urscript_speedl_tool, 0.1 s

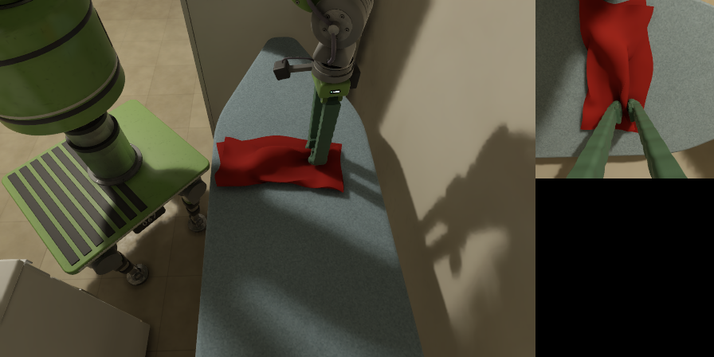R 105 571 447, 0 100 0, -13 0 99, 14. Camera 1474, -1 84 54, 100 1 0

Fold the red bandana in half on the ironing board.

speedl(in_tool([0.000, 0.000, 0.000, 0.00, 0.00, 0.00]), a=5)
rq_move(255)
